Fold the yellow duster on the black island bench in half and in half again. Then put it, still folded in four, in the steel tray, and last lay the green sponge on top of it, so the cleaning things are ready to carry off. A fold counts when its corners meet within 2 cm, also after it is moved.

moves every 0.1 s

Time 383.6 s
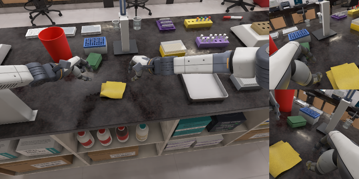C553 R494625362461592504463481591014t515526625i515567626m506543575r490540566l478539560e572553305 L450622359550585516502518402017t515476624i515431625m506456574r490460566l479461560e408546277

R457508493490504496500e452487516
R453510492490504496500
R460516493492503497500e455503507
R472521494494503498500e470517502
R486519497e487521499
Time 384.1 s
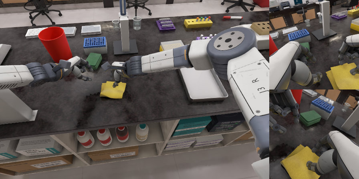C553 R474632357467594491469498595014t515526625i515567626m506543575r490540566l478539560e549553310 L450622359550585516502518402017t515476624i515431625m506456574r490460566l479461560e409546277

R495514499499500500500e497517498
R501511501
R501509500500500500500
R500505500
hold
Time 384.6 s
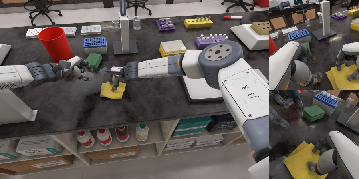C553 R473638357467594491469499595014t515526625i515567626m506543575r490540566l478539560e548559309 L450622359550585516502518402017t515476624i515431625m506456574r490460566l479461560e409546277

hold
hold
R500502500
R500503500
hold
R500502500i500501500
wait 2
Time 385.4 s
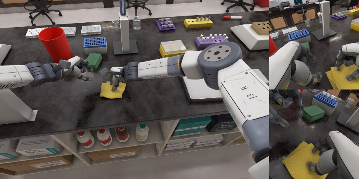C553 R473638357467594491469498595014t515526625i515566625m506543575r490540566l478539560e548560309 L450622359550585516502518402017t515476624i515431625m506456574r490460566l479461560e409546277

R501502492
R502503484500498500500i499502500
R504503478499497500500
R504503475499497499500
R505503473499498499500
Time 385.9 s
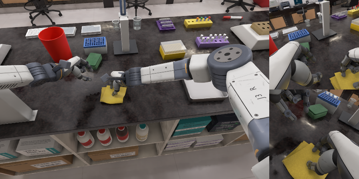C553 R474638349467594490466498594014t515527624i515568625m506543575r490540566l478539560e554561309 L450622359550585516502518402017t515476624i515431625m506456574r490460566l479461560e409546277

R505503471499497500500i500499500
R505503470500497500500
R505503470500497500500t500499500
R505503470499497500500
R505503470499497499500t500498500i500499500
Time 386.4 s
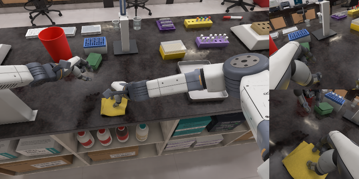C553 R477638334467594489461497592013t515527624i515568625m506543575r490540566l478539560e563564306 L450622359550585516502518402017t515476624i515431625m506456574r490460566l479461560e409546277

R505503471499497499500e509501497
R505503473499497500500t499498500e508502497
R504503476499497500500i499498500e509504496
R504503480499498499500
R502503487i500499500
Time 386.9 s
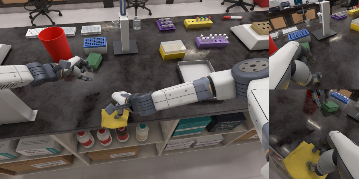C553 R479638321468594487456498590014t515526624i515567625m506543575r490540566l478539560e568566305 L450622359550585516502518402017t515476624i515431625m506456574r490460566l479461560e409546277

Ri500499500
hold
R501503499
hold
R501500499
R501497499
R501491499
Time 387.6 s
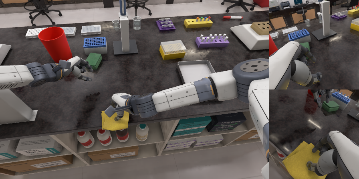C553 R480638320469594486456499590014t515526624i515567626m506543575r490540566l478539560e568566304 L450623359550585516502518402017t515476624i515431625m506456574r490460566l479461560e409546277

R500484499500500501500t500494500i500506500
R500483496503499503500t500493500i500508500
R501486493507499504500
R502493489511500507500i500504500
R502497486514500509500e516524485
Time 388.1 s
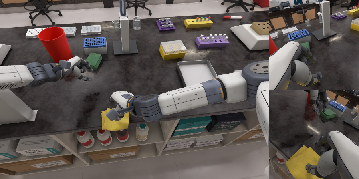C553 R480631318464593493456490589025t514519624i515574626m506543575r490540566l478539560e574567302 L450623359550585516502518402017t515476624i515431625m506456574r490460566l479461560e409546277

R502499484515500510500e515527482
R502499483515500511500e514528479
R502499484515500511500
R502499484515500511500
R501500485515500510500
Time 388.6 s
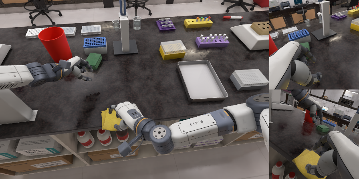C553 R480629310445581519463455581026t514519624i515575626m506543575r490540566l478539560e581581291 L450623359550585516502518402017t515476624i515431625m506456574r490460566l479461560e409546277

R502501486516500510500
R501503488516500510500
R501506488515499510500e497517486
R500515489510499507500e493514491
R500524492506499504500
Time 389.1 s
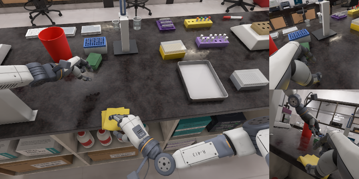C553 R481632304432563537473431567026t514519624i515575626m506543575r490540566l478539560e581591282 L450623359550585516502518402017t515476624i515431625m506456574r490460566l479461560e409546277

R499526501
R499522511
R498512518
R498504519
R499500513
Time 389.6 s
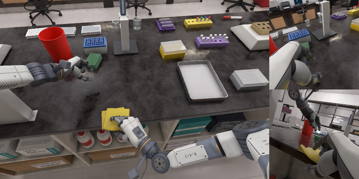C553 R480641309431561538473429565026t514519624i515575626m506543575r490540566l478539560e577594282 L450623359550585516502518402017t515476624i515431625m506456574r490460566l479461560e409546277

hold
hold
R500500500
Rt501506500i500494500
R500499499
R501499498i500494500
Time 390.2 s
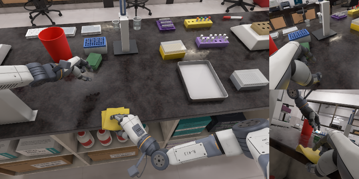C553 R480641310431561538473429565020t515523624i515571626m506543575r490540566l478539560e577594282 L450623359550585516502518402017t515476624i515431625m506456574r490460566l479461560e409546277

R501499498t500504500i500494500
R501498498t500503500i500494500
R501498498t500503500i500494500
R501498498t499504500i500494500
R500498497t500504500i501494500
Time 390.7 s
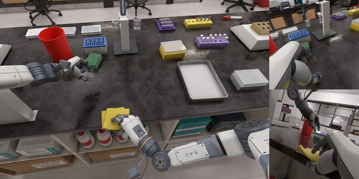C553 R480640309431561539473429565010t515528624i515563626m506543575r490540566l478539560e578594282 L450623359550585516502518402017t515476624i515431625m506456574r490460566l479461560e409546277

R500499497t500504500i501494500
R501499498t500504500i501494500
R501498498t500504500i500494500
R501498498t500504500i501493499
R501499498t500504500i501493499
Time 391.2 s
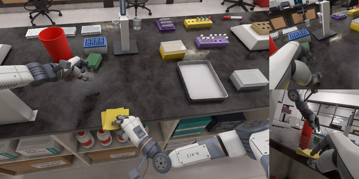C553 R481639308431561539473429565001t515533624i516555626m506543575r490540566l478539560e578594282 L450623359550585516502518402017t515476624i515431625m506456574r490460566l479461560e409546277

R501499497t500505500i501493498
R500498497t500506499
Rt500507499i501494498
R500499500m500500499l501500499
Rt501511496i502489496m500500497r500500498l501500498
Rt502517494i503483494r500500497l501500497
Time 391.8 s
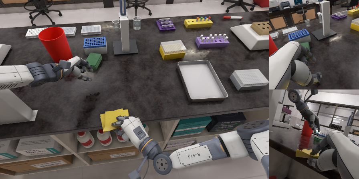C553 R481638307431561538473429565000t515535625i517553626m506543574r490540565l479539559e579594281 L450623359550585516502518402017t515476624i515431625m506456574r490460566l479461560e409546277

Ri503482493m500500497r500500497
Rm500500497r500500497l501500497
Rt500517494m500500497r500500497
Rm500500497r500500497l500500498
Rm500500497r500500497l500500498
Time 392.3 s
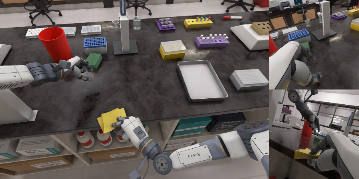C553 R481638307431561538473429565000t516535625i519552626m506543569r490540561l479540555e579594281 L450623359550585516502518402017t515476624i515431625m506456574r490460566l479461560e409546277

Rm500500497l500500498
Rm500500497r500501497l500501498 Lt500507502i499490501m499499505r500500501
Rm500500497l500501498 Lt499527501i500470497m498489523r499498515l500501505
Lt499544493i503453489m497454540r496476541l499493529
Rm500501498r500501499l500501499 Lt501546484i505455483m497424529r494436545l494460544
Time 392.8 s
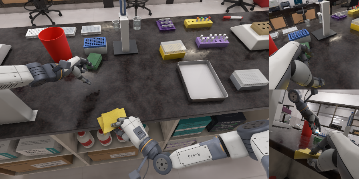C553 R481638307431561538473429565000t516535625i519552626m506544564r490541557l478541552e579594281 L450623359550585516502518402046t514492626i515410625m505451590r490460576l479462564e409546277

Rl500501499 Lt500535482i505473488m500426508r496414520l489422524
Rm500501499r500502499 Lt500519487i504485491r500434497l491425496
Lt500508493r503469489l495454479
Lr502491494l500484486
Rr499501500 L501500499500501501500t501497503i500507506m500506505r501506505l503505505
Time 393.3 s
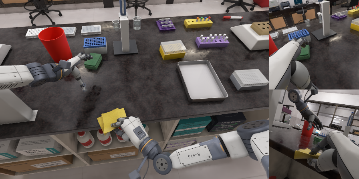C553 R481638307431561538473429565000t516535625i519552626m506545563r490543556l478542551e579594281 L450623359550585516502518402096t515537607i521370608m504370609r487370605l468377586e409546277

L505500494500506503500t500488509i500513510m500513510r500511509l503510510
L509501488501511506500t500488509i500514510m500513510r500511509l502511510
L510501484502514507500t500489507i500506504m500511507r500510507l501505504
L510501482502515507500t500494504i500505504m500505504r500505503l500503502e501491500
L511501482502515508500t500496502i500503502m500503502r500504502l500501501e501492500
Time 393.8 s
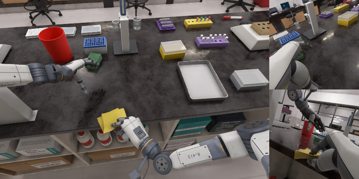C553 R481638307431561538473429565000t516535625i519552626m506545563r490543556l478542551e579594281 L454623353545589510484519403096t515523617i521384618m504385620r487384616l472388597e410542278

L511501482502516508500t500498501i500501500m499500500r500501501e503492502
L511501483502516508500t500497501i500507502m500504501e504491502
Re499499503 L511501483502516508500t500505497i500501500m500501500e504491501
L512501482501515508500t500499500i500499499e503492501
L511501482501515508500t500488504i500503501m500503501e503492501
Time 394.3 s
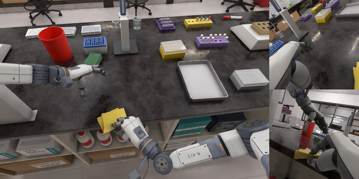C553 R481638307431561538473429565000t516535625i519552626m506545563r490543556l478542551e579593282 L460624343531595501452517414096t515522617i521388620m504388621r487386617l472389598e411537278

L511501482502516507500t500474507i499510504m500507502e503493501
L511501482502516507500t501472506i499514505m500508502e503494501
L512502482502515508500t500510497i500495499m500496499e503495501
L512502482502515508500t500520495e504495502
L512502483502516508500e506493503
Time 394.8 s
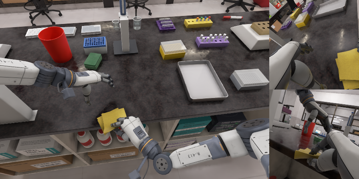C553 R481638307431561538473429565000t516535625i519552626m506545563r490543556l478542551e579593282 L465624334518598498429511430096t515506623i521393623m504391622r487386617l472389598e413534279

L512504483502516508500e508495505
R500500500 L512507483502514507500e508499506
L512510483502512506500e508500506
L513516482502510505500e508505507
L514520482501508504500
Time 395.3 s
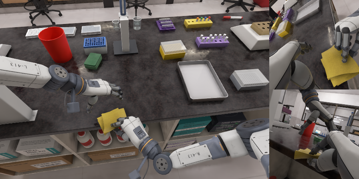C553 R481638307431561538473429565000t516535625i519552626m506545563r490543556l478542551e579593282 L472629324504600498412502453096t515519619i521388621m504387621r487386617l472389598e417533282

L513520485501506503500
L511518488502504502500
L506511493501502501500
L502504498500501500500
hold
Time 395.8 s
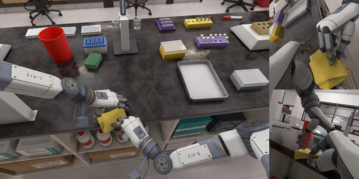C553 R481638307431561538473429565000t516535625i519552626m506545563r490543556l478542551e579593282 L477637319500600500409500459096t515519619i521388621m504387621r487386617l472389598e420537285

hold
L500499500
hold
Rt500514496i499487495 L499503501
Rt500511497i499489496 L498509504
Rt500510497i500491496 L498512504
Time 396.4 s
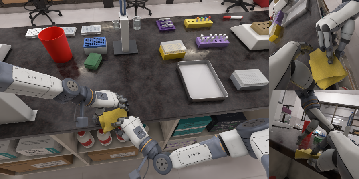C553 R481638307431561538473429565000t514535625i516553626m506545563r490543556l478542551e579593282 L476638319500600500409500459096t515519619i521388621m504387621r487386617l472389598e420539285

Rt501509497i501491497m500500501r500500501l501500501 L499512502
Rt501508498i501492498m500500502r500499502 L500508501
Ri501492498m500499503r500499502l501499502 L500503500
Rt501507499i501493498m500499503r500499502l500499502
Rm500499503r500499502l500499502
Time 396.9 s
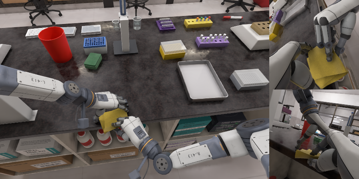C553 R481638307431561538473429565000t514534625i516553626m506544566r490542559l478541553e579593282 L476641320501600500409501459096t515519619i521388621m504386621r487386617l472389598e420542286

Rt501507498m500500503r500499502l500499502
Lt500497502i500504502m500503502r500504502l500503502
Rr500500502l501500501 Lt500489505i500511505m500511504r500512504l500510506
Rm500500501l501500501 L500500500m500512504
Lt500496502i500506503r500505502l500504503
Rm500500501 L499502499t500498501i500504501m500502501r500503501
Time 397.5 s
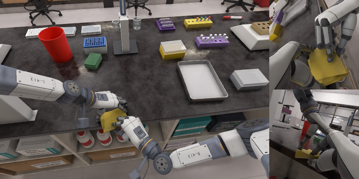C553 R481638307431561538473429565000t514534625i516553626m506544569r490541561l479540555e579593282 L476641320501600500409501459096t515511623i521395624m504394624r487397621l472398603e419542286

L499501499t500498501m500504501
Ri501494498 Lt500497501i500503501l501502501
L499501499i500499500m500502501r500504500l501505502
Lt500492502i500503501m500503501r500505500l501505503
Rl500500501 L499501500t500486503i500507502m500505501
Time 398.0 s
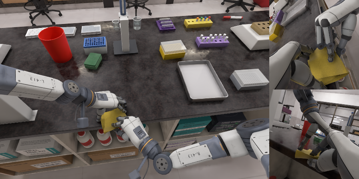C553 R481638307431561538473429565000t514533625i517552626m506544570r490541562l479540556e579593282 L476640320501600500409501459095t515507624i521398625m504397625r487401622l472402605e419541285

L499500500t500486503i500508502
Lm500504500
L500501499
Lt500499500i500502500r500501500l500501500
Lt500502500i501500500
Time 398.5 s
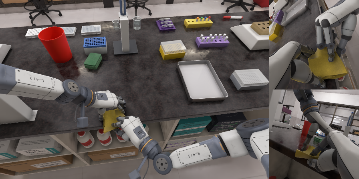C553 R481638307431561538473429565000t515533625i517552626m506544570r490541562l478540556e579593282 L476640320501600500409501459078t515496627i521403627m504403626r487403622l473403606e420541285

Lt500504499i500499500m500499500r500501500
Lt500505499r500501500l500500501
Lt500506499i500498500
Lm500499500
Lt500503499
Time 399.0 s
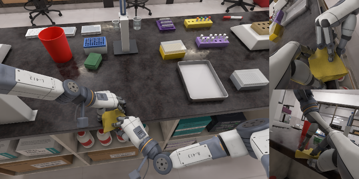C553 R481638307431561538473429565000t515533625i517552626m506544570r490541562l478540556e579593282 L476640320501600500409501459086t515503626i521402627m504402626r488405622l473404606e420541285

Lt500499500i500499500
Lt500497501i500500499
Lt500498501
Lt500501499i500499499m500499499r500498500l500498499
Lt500508497i500493498m500493498r500492499l499493496
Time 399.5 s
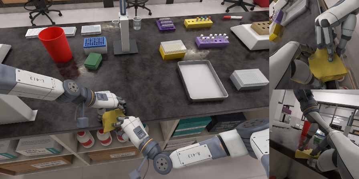C553 R481638307431561538473429565000t515533625i517552626m506544570r490541562l478540556e579593282 L476640320501600500409501459085t515502626i521402626m504401625r488404622l473404606e420541285

Lt500514495i500488496m500488497r500485497l500489494
Lt500514495i500488496m500488498r500485497
Lm500493498l500493495
hold
hold
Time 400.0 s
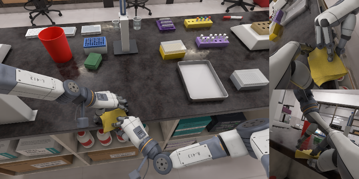C553 R481638307431561538473429565000t515533625i517552626m506544570r490541562l478540556e579593282 L476640320500600500409500459096t515517620i521388621m504388622r487387619l472392599e420541286

hold
Ll500499500
L500499500
L500498500
L500497500
L500495500
